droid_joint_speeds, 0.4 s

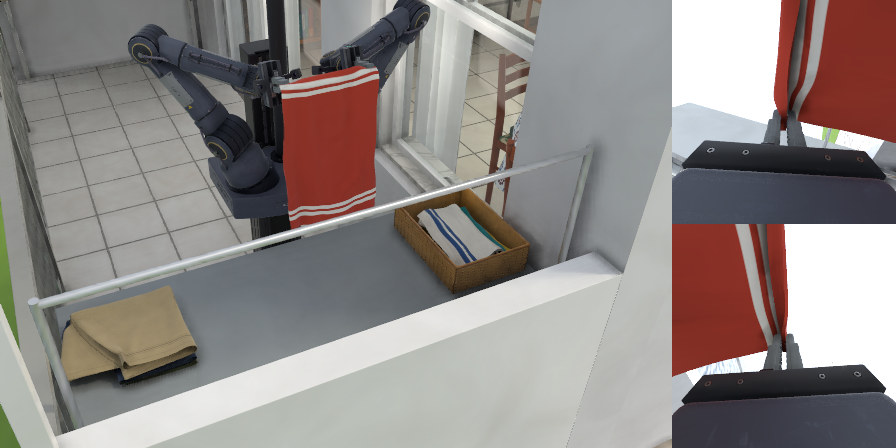R joints -30 -21 22 139 52 -61 29, 354 -129 1398, 94 0 34, -34 1 94, 6. L joints -93 -15 -26 137 53 -81 -161, 356 102 1394, 94 0 34, 34 0 -94, 8. Torso joints 568. Base. Camera 1801 -671 2143, -72 34 -60, 43 90 0

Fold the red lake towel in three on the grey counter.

[0.05, 0.19, -0.04, -0.04, -0.17, -0.08, 0.14, 0.94, -0.22, -0.03, -0.38, -0.01, -0.15, 0.07, 0.04, 0.96, -0.001, 0.000, 0.000, 0.000]
